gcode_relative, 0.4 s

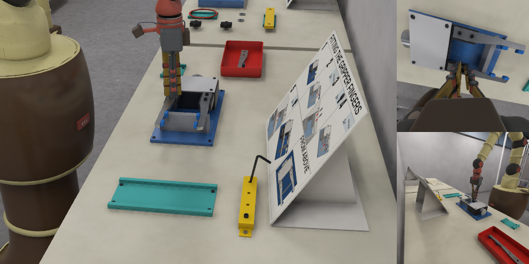R 464 44 91, 1 0 -100, 48 -87 0, 8. Base. Camera 984 -1097 691, -32 80 -50, 93 36 -1

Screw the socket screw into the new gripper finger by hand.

G91 G1 X0.9 Y-2.8 Z-0.1 A0.3 B0.0 C-32.3 S7.2
